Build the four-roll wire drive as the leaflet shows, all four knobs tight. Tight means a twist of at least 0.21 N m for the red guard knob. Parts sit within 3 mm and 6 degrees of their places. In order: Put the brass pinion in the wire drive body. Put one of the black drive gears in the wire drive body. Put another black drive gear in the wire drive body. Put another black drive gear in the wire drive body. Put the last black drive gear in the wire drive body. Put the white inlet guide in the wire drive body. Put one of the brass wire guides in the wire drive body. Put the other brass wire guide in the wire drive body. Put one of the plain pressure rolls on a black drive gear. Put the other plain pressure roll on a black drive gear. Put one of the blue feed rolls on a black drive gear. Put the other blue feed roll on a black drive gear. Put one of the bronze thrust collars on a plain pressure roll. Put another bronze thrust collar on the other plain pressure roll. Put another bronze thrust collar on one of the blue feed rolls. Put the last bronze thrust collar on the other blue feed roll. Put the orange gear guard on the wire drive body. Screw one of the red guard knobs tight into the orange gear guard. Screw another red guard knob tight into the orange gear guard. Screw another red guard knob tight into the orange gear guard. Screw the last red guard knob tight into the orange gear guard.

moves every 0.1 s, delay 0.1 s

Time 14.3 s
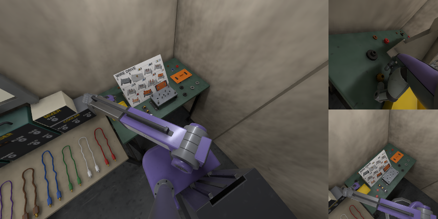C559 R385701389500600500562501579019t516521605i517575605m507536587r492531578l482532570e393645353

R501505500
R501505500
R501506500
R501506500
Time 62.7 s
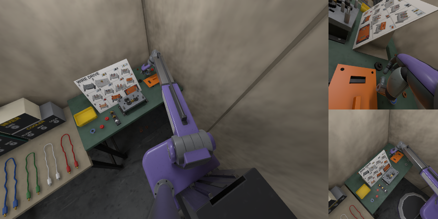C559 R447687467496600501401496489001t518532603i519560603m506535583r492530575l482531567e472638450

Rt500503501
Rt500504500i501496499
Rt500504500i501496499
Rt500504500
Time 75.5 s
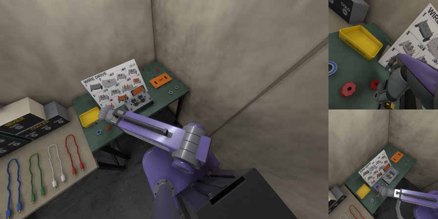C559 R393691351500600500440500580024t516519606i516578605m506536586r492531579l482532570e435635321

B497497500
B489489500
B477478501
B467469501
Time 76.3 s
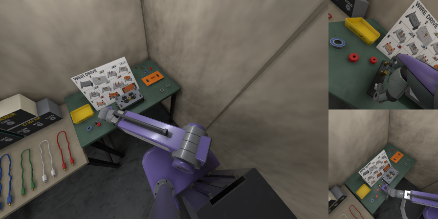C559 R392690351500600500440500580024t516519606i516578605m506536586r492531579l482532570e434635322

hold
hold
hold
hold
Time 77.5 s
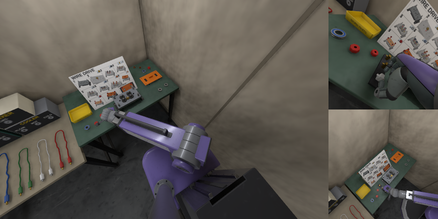C559 R394697352500600500440500580010t517527604i518567605m506536586r492531579l482532570e436640322

Rt500499500i500498500r500500499
Rt500505498i501494497m500499498r500499497l501500498
Rt500501500i500499500m500500501r500500499l500500501
Rt501501501i500502501m500500501l500500501
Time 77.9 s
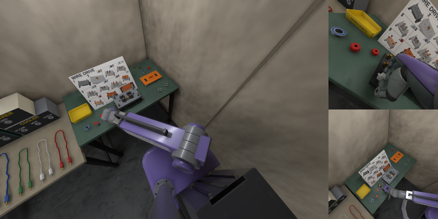C559 R394697352500600500440500580006t517529603i518564604m506536586r492531578l482532570e436640322

Rt500501501i500498500
Rt500504500i500495499
Rt500505500i501495499
Rt500504500i501495499
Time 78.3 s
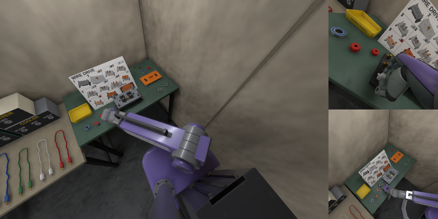C559 R394697352500600500440500580002t517532604i518561604m506536587r492531578l482532570e436640322

Rt500503500i501496499
Rt500502500i500496499
R501500500t500499499i500499499
Rt500501498i500498498m500500498r500500498l501500499
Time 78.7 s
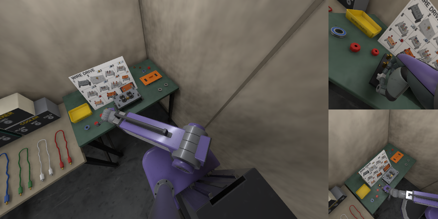C559 R394697352500600500440500580000t517534604i519558604m506536587r492531578l482532570e436640322

Rt501504497i501496497m500498496r500499496l501499496
Rt501505498i501495498m500498496l502499496
Rt500505498i501494498m500498496r500499496l502499496
Rt500505498i501493497m500498496r500499496l502500496
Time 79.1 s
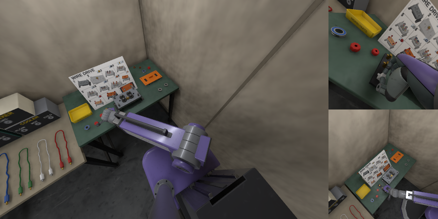C559 R394697352500600500440500580000t518536603i519558603m506534582r492530574l483531566e436640322

Rm500499496r500499496l501499496
Rm500499496r500499496l501499496
Rm500499496r500499496l500500497
R501499500m500499496r500499496
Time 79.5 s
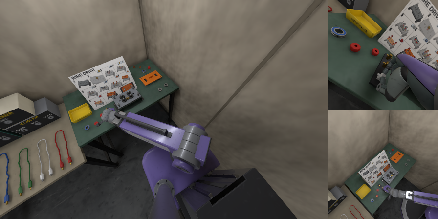C559 R394697352500600500440500580000t518536604i519558604m506533577r492529570l484530561e436640322

R501497500m500499496r500499496l500500498
R501494501m500499496r500500496l500501498
R501490501
R501486500m500500497r500500497l501501499
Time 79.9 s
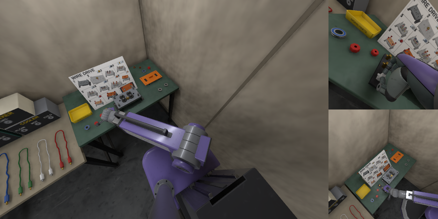C559 R394695352500600500440500580000t518536604i519558604m507531573r492529566l483531558e436638322

R501478500
R502470503m500501498r500500497
R506464515
R512461528500501500500
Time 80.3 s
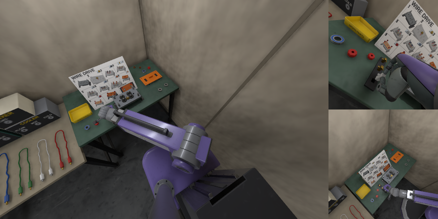C559 R395685354500600500440500580000t518536604i519558604m507532570r492529564l483531557e437630323

R517463542500502500500
R520468550500502500500
R522476554500502500500
R523483554500502500500
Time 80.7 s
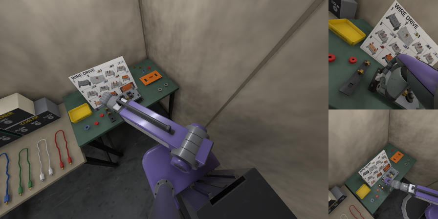C559 R402672372500600499442501581000t518536604i519558604m507532570r492529564l483531556e442620338

R519498546
R514512535501501500500
R509520520501501500500
R505518508
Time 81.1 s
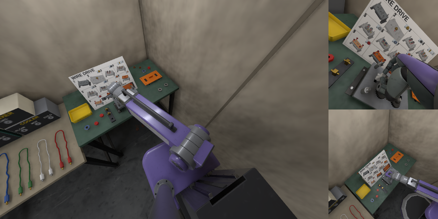C559 R407676387500600499443501582000t518536604i519558604m507532570r492529564l483531556e445622350

R502512501
hold
hold
hold
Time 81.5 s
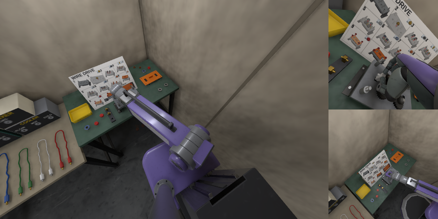C559 R407678387500600500443500582000t518536604i519558604m507532570r492529564l483531556e445625350

hold
hold
R501498499
hold
hold
R502499500
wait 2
R502500500
R502502500
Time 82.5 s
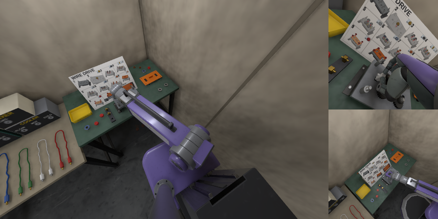C559 R407678386500600500443500582000t518536604i519558604m507532570r492529564l483531556e445625349

R502503500
R501503500
R501503500
R501503500
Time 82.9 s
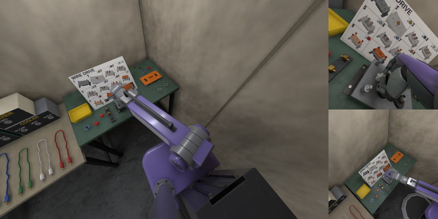C559 R408679386500600500443500582000t518536604i519558604m507532570r492529564l483531556e446626350

hold
hold
hold
R502500500
R502502500
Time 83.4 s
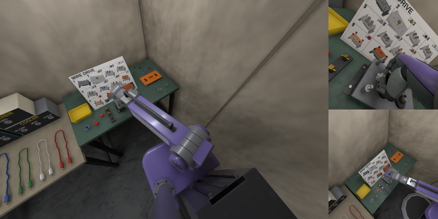C559 R408680386500600500443500582000t518536604i519558604m507532570r492529564l483531556e446627350

R501504500
R501505500
R501505500
hold
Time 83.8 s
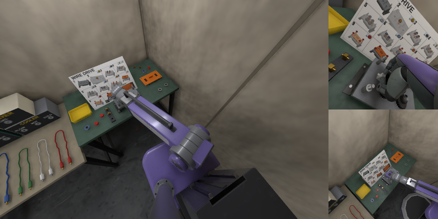C559 R408682387500600500443500582000t518536604i519558604m507532570r492529564l483531556e446628350

hold
R501499500
hold
hold
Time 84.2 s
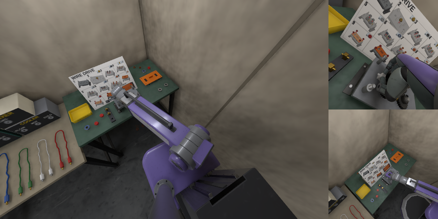C559 R407682387500600500443500582000t518536604i519558604m507532570r492529564l483531556e445628350

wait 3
Rt499503498i501495497r500500499
R502498500t500501499i500498499
Rt500499500i500501500r499500500l499500500
Rr499500500l499500500
Rt500499500r500500499l501500500
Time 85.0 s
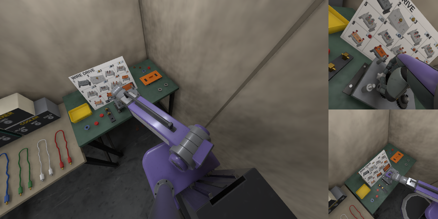C559 R408682387500600500443500582000t518535604i519560604m507532570r492528564l483531556e446628350

Rt500499500i500501500r501500500l501500500
R501498499t500496501i499503501
R501496499t500492500i499508501m500500503r500500503l500500505
R501487500t500494501m500502511r499501506
R500477500t500498499i500504500m500501507l499500509
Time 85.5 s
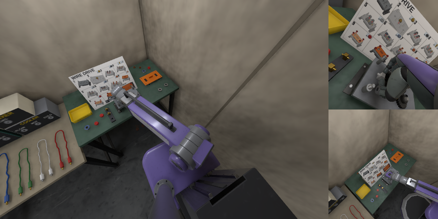C559 R408680386500600500443500582007t518528605i518567605m507533574r492529568l483531560e446627350

R497465495m500503509r499502508l500500505
R492461488i500499500l500500506
R480480474500499500500m500502507r499502505l500500505
R469507463l500501502
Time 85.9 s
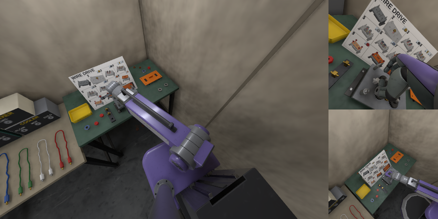C559 R404669382500600500443500582008t518529604i518567605m507535583r491531576l482531567e443617346

R463528456500498500500r500500502l500501502
R465535458r500500501l500501502
R471537465500498501500l500501503
R478536473m500501501
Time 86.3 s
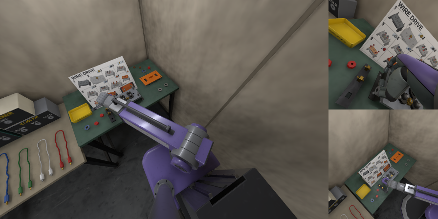C559 R389683365500600501441500581008t518529604i518567605m507536586r491531578l482532570e431628333

R487531484
R495523493
R500513499
hold
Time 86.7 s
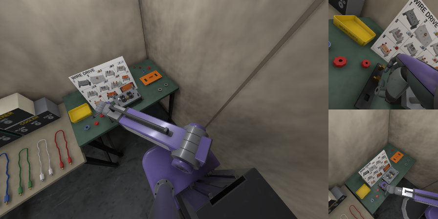C559 R386691362500600500441500581008t518529604i518567605m507537587r491532579l482532570e428636330

hold
hold
R501505499
R501511499499499499500
R501514499
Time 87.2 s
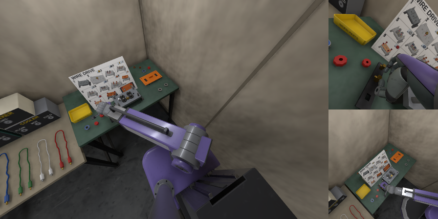C559 R387694362500600500441500580008t518529604i518567605m507537587r491532579l482532570e428638330

R501512500
hold
hold
hold
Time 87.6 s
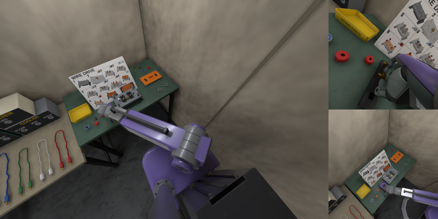C559 R387697362501600499440501580008t518529604i518567605m507537587r491532579l482532570e428640331

Rt500502500i500498500
Rt500505500i501495499
hold
Ri501495499
Ri500495499
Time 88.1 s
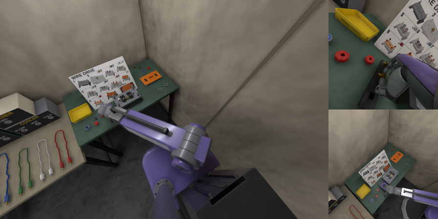C559 R387697362501600499440501580000t518534604i519561604m507537587r491532579l482532570e428640331

Rt500501500i500495499
Rt500502500i501496499
R501500500t500500499i500499499
Rt500502498i500498498m500499498r500499497l501500499
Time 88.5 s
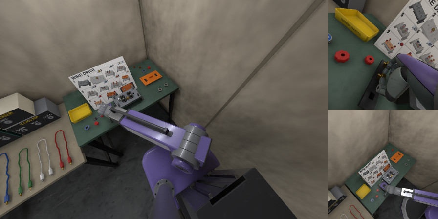C559 R387697362501600499440501580000t518534604i519558604m507537587r491532579l482532570e428640331

Rt501505497i501495497m500498496r500499496l501499496
Rm500498496r500499496l502499496
Rt500506498i501494497m500498496r500499496l502499496
Ri501493497m500498496r500499496l501500496
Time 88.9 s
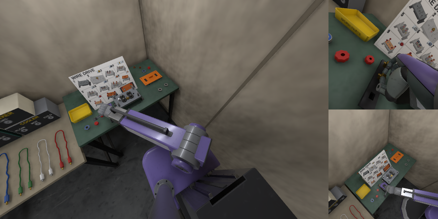C559 R387697362501600499440501580000t518536603i519558603m507534582r491530574l483531565e428640331

Rm500498496r500499496l501499496
Rm500499496r500499496l501499496
Rm500499496r500499496l501500496
R501498500m500499496r500499496
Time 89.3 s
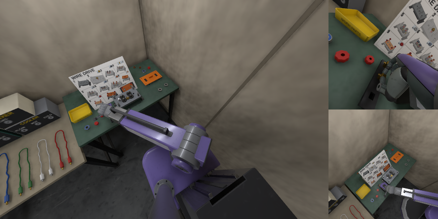C559 R387697362501600499440501580000t518536604i519558604m507533577r492529570l484530560e428640331

R501496500m500499496r500499496
R501492500m500499496r500500496l500500498
R501488500
R502480501m500500497r500500496
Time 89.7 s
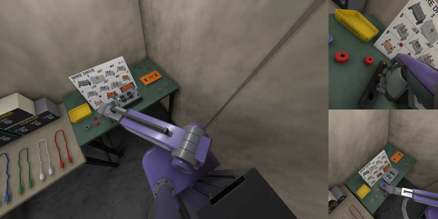C559 R387695361501600499440501580000t518536604i519558604m507531573r492529567l484531557e428638331

R504470503501500501500
R513462512
R526459526501501501500
R537460538
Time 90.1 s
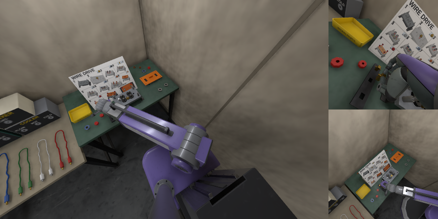C559 R391682366500600500441499580000t518536604i519558604m507532571r492528565l484531556e433628334

R543462543500502500500
R545468545
R548477548500502500500
R546493547
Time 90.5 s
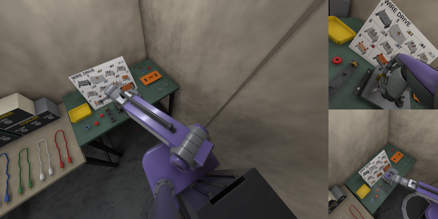C559 R408669384499600500442500582000t518536604i519558604m507532571r492528565l484531556e447618347

R541510541500502500500
R530521529
R516524515
R506518505
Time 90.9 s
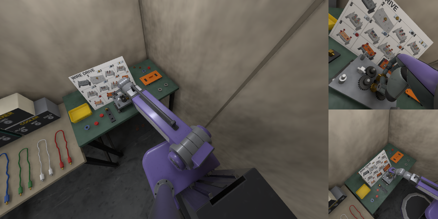C559 R420675396499600500443500582000t518536604i519558604m507532571r492528565l484531556e456623357

R502509500
hold
hold
hold
R500500500
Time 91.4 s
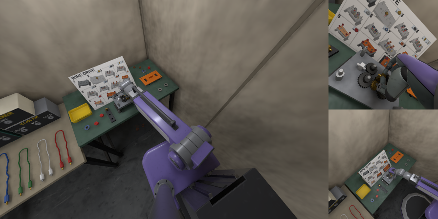C559 R420678396499600500444500583000t518536604i519558604m507532571r492528565l484531556e456625357

R500502500
R501503499
R502503499
R502503500
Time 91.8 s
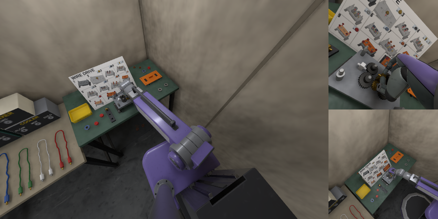C559 R420679396499600500444500583000t518536604i519558604m507532571r492528565l484531556e456626357

R501503500
hold
hold
R501499500
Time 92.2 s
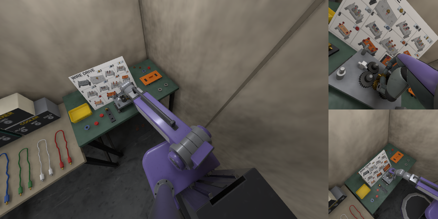C559 R420680396499600500444500583000t518536604i519558604m507532571r492528565l484531556e456627357

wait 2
R501500500
R501502500
R501504500
R501505500
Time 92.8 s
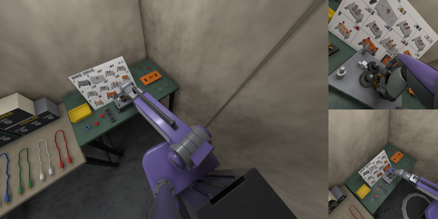C559 R420682396499600500444500583000t518536604i519558604m507532571r492528565l484531556e456628357

R501504500
hold
hold
R501499500
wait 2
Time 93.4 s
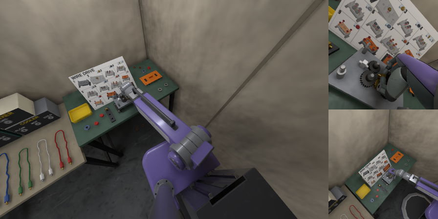C559 R420682396499600500444500583000t517536604i519558604m507532571r492528565l484531556e456628357

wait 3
Rt501502499i501496498
R501498500t500500501i500499500r500500499l500500499
Rt500499500i500501500r499500500l499500500
Rr500500501l500500501
Rt500499500i500501500r501500500l500500501
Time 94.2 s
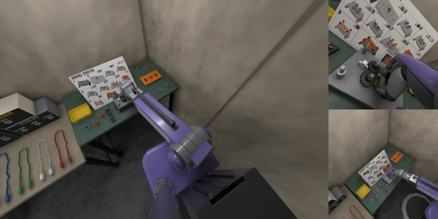C559 R420682396499600500444500583000t518535604i519560605m507532571r491528566l483531556e456628357

Rt500498500r501500500l501500500
R502498500t500494500i499505500m500500501l501500501
R501496500t499491501i498507500m500502508r499500503l500500503
R500487499500500499500t500494501i499505500m500502510r499502509l499500509
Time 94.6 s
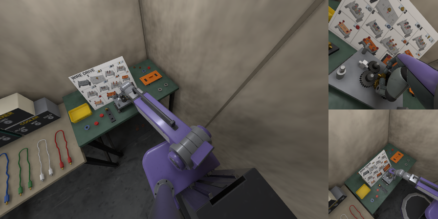C559 R420682396499600500444500583004t517529605i518565605m507532573r492528567l483530557e456628357

R494479496t500499499m499502510l499500507
R478477486m499502505l499501509
R460482476501499500500m500503505r500501504l500502507
R448491468t500501500m500501503r500501503
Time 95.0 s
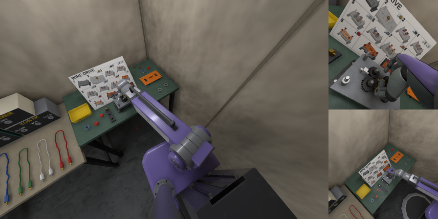C559 R412674391500600500443500582008t517528604i518567605m506535583r491530576l482531568e449622353

R444500467500498500500m500501503
R445513467m500501502l500501502
R448525469499498501500
R456533473
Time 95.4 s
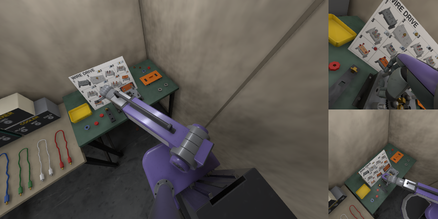C559 R390678379501600501442500581008t517528604i518567605m507536586r491531578l482532570e430625344

R464534478500499501500
R477530485
R488522492
R496513497
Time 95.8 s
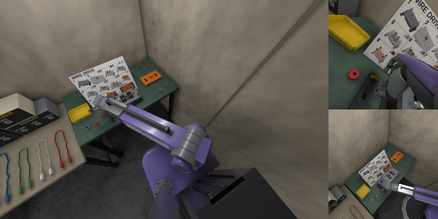C559 R380690372501600501441500581008t517529604i518567605m507536586r491531578l482532570e421635339

hold
hold
hold
R502505499499499500500
R501511498
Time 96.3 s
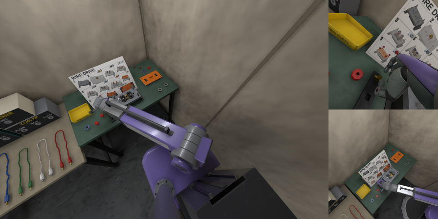C559 R379692372500600501441500581008t517529604i518567605m507536586r491531578l482532570e420637340

R501513499
R501510500
R501506500
hold
